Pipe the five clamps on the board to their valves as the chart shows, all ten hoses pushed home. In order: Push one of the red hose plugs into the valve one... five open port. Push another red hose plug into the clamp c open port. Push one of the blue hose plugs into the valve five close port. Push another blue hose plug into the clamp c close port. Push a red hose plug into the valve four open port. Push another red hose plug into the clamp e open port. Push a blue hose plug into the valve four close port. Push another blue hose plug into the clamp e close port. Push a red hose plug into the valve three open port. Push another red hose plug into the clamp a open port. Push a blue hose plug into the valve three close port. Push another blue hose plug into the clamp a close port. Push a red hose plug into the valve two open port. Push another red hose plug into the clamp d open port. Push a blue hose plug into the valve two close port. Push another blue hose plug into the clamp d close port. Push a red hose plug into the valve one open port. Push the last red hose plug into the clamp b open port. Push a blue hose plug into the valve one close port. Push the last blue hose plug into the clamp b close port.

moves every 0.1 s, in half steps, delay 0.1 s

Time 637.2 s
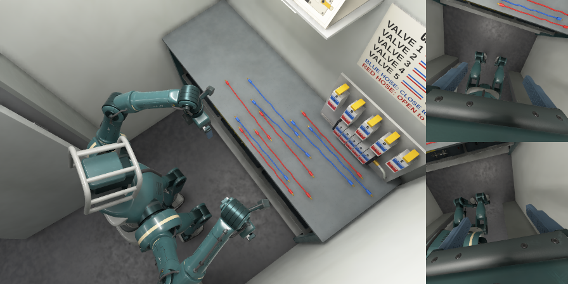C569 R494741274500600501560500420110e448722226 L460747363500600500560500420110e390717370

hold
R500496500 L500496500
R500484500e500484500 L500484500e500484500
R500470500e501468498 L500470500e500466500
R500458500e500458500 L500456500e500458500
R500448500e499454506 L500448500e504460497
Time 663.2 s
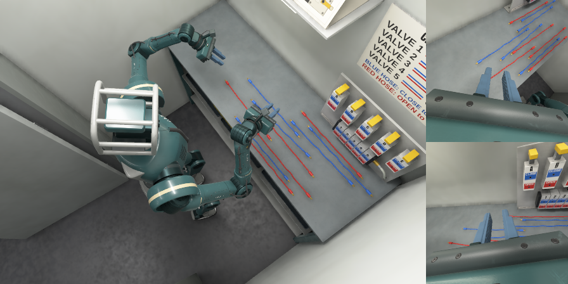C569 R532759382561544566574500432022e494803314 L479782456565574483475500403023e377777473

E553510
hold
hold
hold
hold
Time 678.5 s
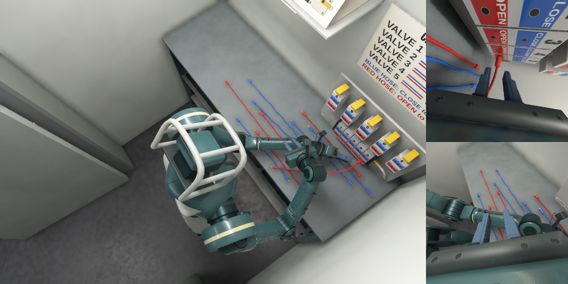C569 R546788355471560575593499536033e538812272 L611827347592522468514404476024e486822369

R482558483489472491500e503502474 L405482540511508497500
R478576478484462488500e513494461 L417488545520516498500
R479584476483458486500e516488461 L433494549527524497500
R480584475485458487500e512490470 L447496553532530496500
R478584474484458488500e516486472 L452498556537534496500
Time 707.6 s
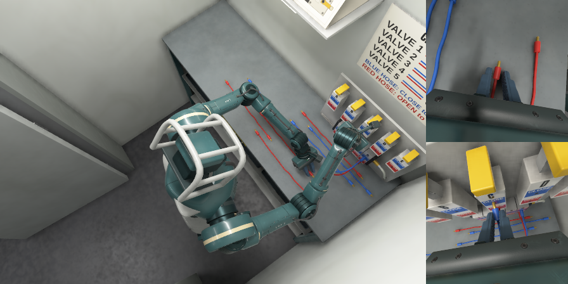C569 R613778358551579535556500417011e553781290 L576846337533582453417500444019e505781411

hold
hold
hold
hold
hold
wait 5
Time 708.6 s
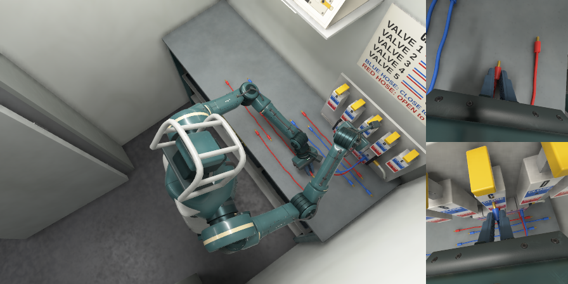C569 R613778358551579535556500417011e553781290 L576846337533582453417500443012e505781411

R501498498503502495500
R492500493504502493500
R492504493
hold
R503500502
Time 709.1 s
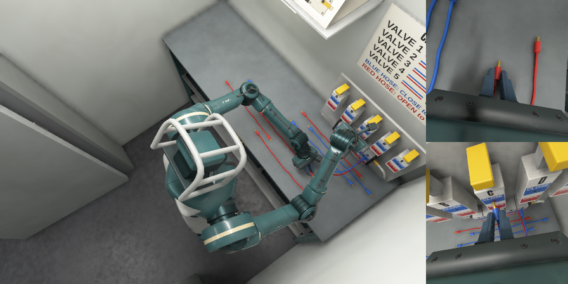C569 R612778357554577535555500417011e553784288 L576846337532582453417500444011e505781411

R509500505
R510500506
R510502506
R511500509
R515498511
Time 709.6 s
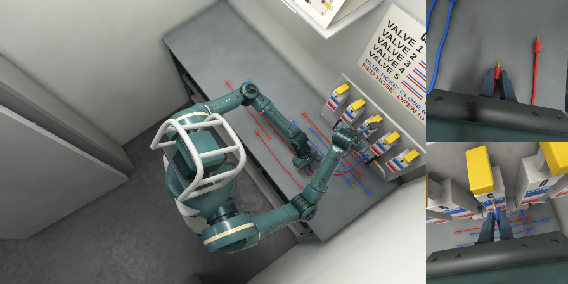C569 R613778358552578535555500417011e553783289 L576846337533582453417500444012e505781411

R516496509
hold
hold
hold
hold
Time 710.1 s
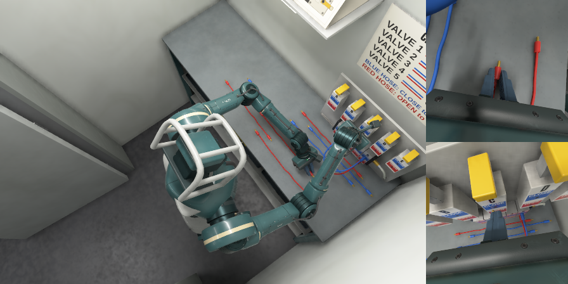C569 R615778359553577535555500417000e553782290 L576846337532582453417500444011e505781411

hold
hold
hold
R500502500500500500524
hold
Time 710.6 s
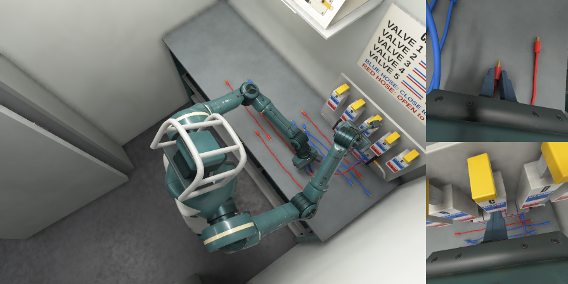C569 R615778359554577535555500417000e553782290 L576846337532582453417500444011e505781411

hold
hold
hold
hold
hold
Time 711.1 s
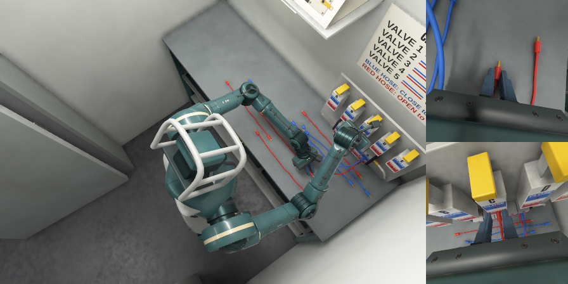C569 R615778359554577535555500417024e553782290 L576846337532582453417500444011e505781411

hold
R499496497
R487484490503500499500
R468470484505498496500
R442462476512490486497
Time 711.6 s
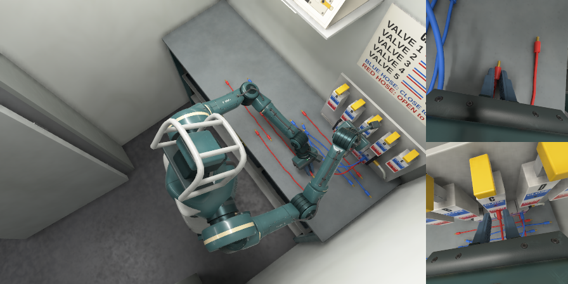C569 R611774357555575537556500417024e553783288 L576846337532582453417500444011e505781411

R424458472521482475500
R412458468527478469500
R411460470527478469500
R423466477523482472500
R443476483516486479500
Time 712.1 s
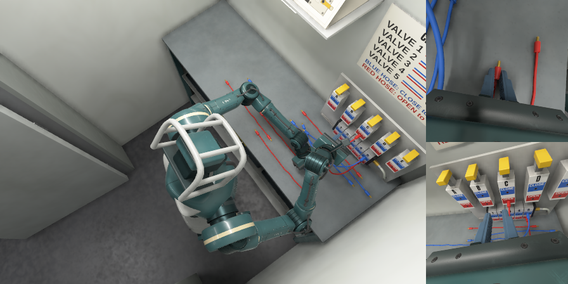C569 R589763349562548562570501429021e548800275 L576846337532582453417500444011e505781411

R473488491508492491500
R494496499
hold
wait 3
R503502499
hold
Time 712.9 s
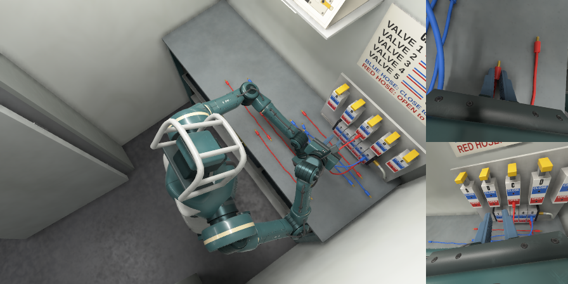C569 R585761348562543566573500431021e547802274 L576846337532582453417500444011e505781411

R503502499
hold
hold
L501506498500500500512
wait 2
L505506503
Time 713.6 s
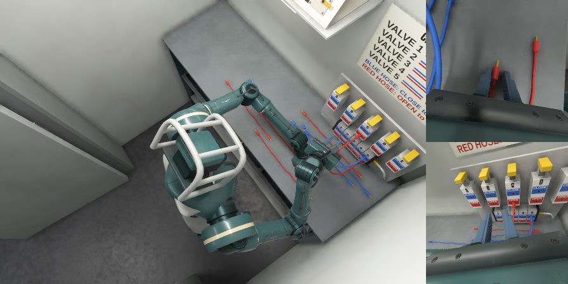C569 R585761348562543566573500431021e547802273 L576846336532582452417500444023e505781411

R502506504500498500507 L503502502
R500520512497492501500 L502494504e502488504
R498542524492486502500 L500482509
R493568540486476504500 L493464517
R489590551483468506500 L483456530501498503500
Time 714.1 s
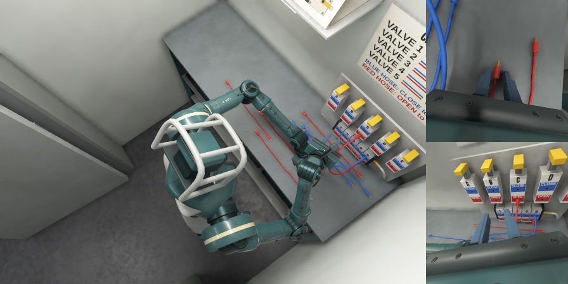C569 R585770353554548569580497440028e545805272 L575842338532582453417500444023e505778414

R488604558480464507500 L472456549500498507500
R488610562480464507500 L460460569501498510500
R488610562480462507500 L449468586503498511500e445470563
R488610562478462506500 L443474596502498513500e436472563
R488610562478462506500 L441478602501498514500e429472561
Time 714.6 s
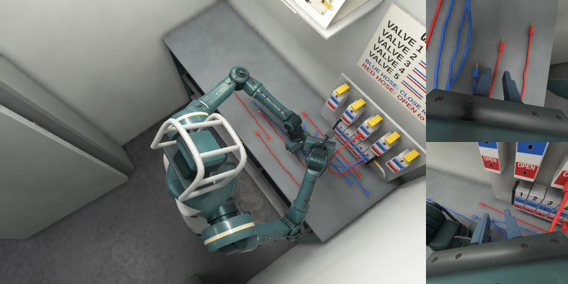C569 R581800370525565572596494472028e543807274 L563832358526585455419494441023e492770429

R488608562480462507500 L440476604501498514500
R487606564480462507500 L439476603503498515500
R486602565481464505500 L441476602504496514500
R486590568482468503500 L442478601504496514500
R488576565485474503500 L443478599501498514500e432478526
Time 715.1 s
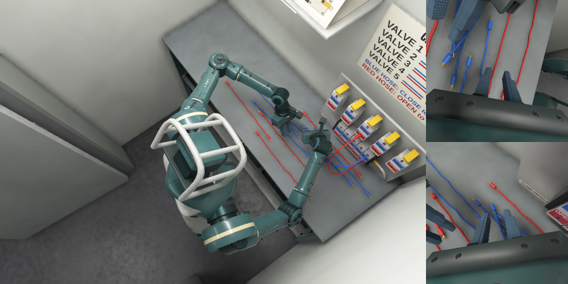C569 R578829388497578562600498507028e542801290 L546825386517589457423485438023e470764441

R492554551489480503500 L442478601501498514500e433478521
R495532534492488502500 L441478602504496514500e435478518
R497512517 L439476603504498514500
L440476601503498515500
R500498500 L446478594504496514500
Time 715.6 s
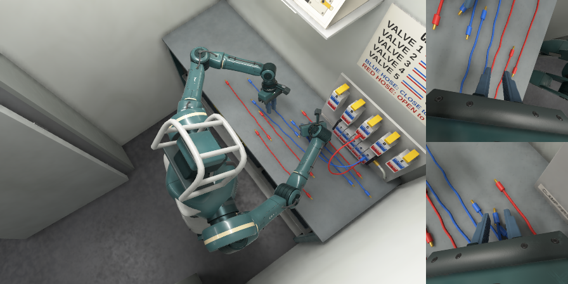C569 R576837396490582557599501517028e541794302 L529819414506591459427476436023e452759445

L456482581503498511500
L466488559501498510500
R500500500500498500500 L479492536
L491496516
hold
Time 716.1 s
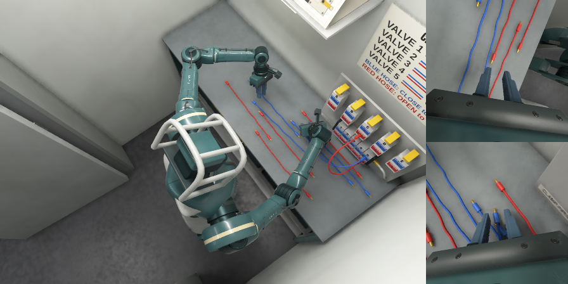C569 R576837396489582557598501517028e541794302 L521816427501592460430472434023e446758445

hold
hold
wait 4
R496506500488498498490
R494514499478496494500
R495520501478496494500 L499500502
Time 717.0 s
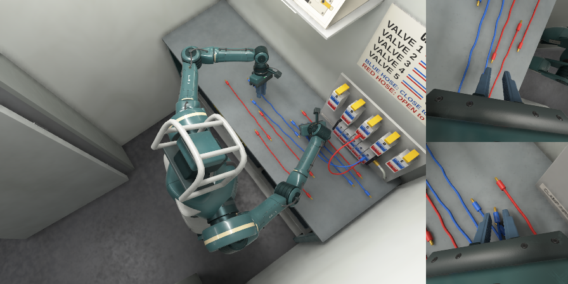C569 R575839396490586550598500519018e540790305 L521816427501592460430472434023e446758445

R496524500481498496500
R498524499
R501522498
hold
hold
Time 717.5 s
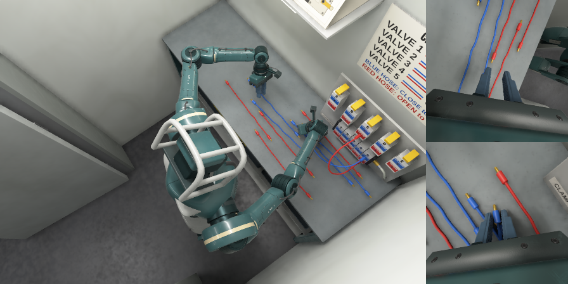C569 R575844395491590542598500520018e538787310 L521816427501592460430472434023e446758445

R499500502
R500502500500500500482
R500500500
hold
hold
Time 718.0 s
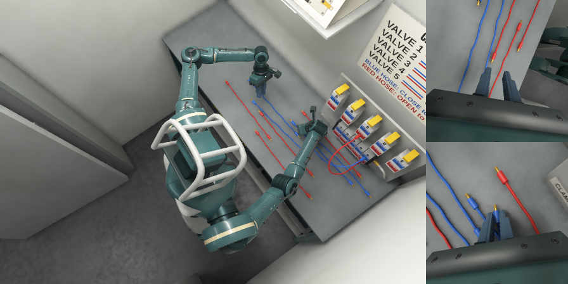C569 R575844395491590542598500520012e538787310 L521816427501592460430472434023e446758445

hold
hold
R500490500 L508502486
R499478497 L520506470499502497500
R497460489503506499500 L533512447498504492500e523498500
R491446479505514499500 L541516429498504487500
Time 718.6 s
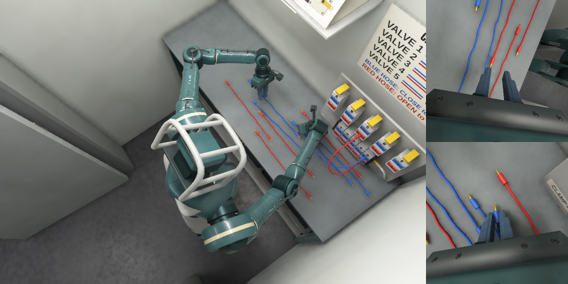C569 R574839395493590543598499518012e540789306 L525817421503591460428474435023e449758445

R486442464510520499500 L545516422498502487500
R484442456513524498500 L544516424498502487500
R480438450515528497500 L546516420498502487500
R476430440517534498500 L549518415498504487500
R477424432519540499500 L554518409497504485500e559514485
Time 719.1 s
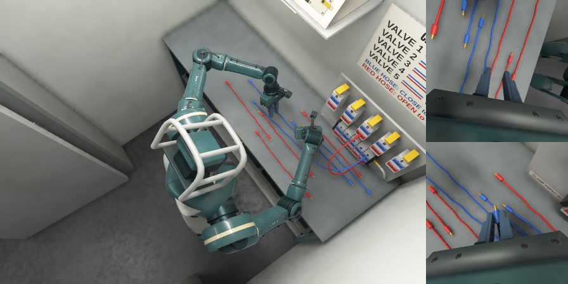C569 R570822382508584554600496492012e542803286 L539822399512590458424482438023e461761444

R482420430520542498500 L556520403496504484500e564514481
R493418432518542497500 L558522399496504484500e566516478
R518420441512542500500 L559524400497504485500
R546422452506542501500 L559522400497502485500
R571424465501540503500 L559524400497502485500
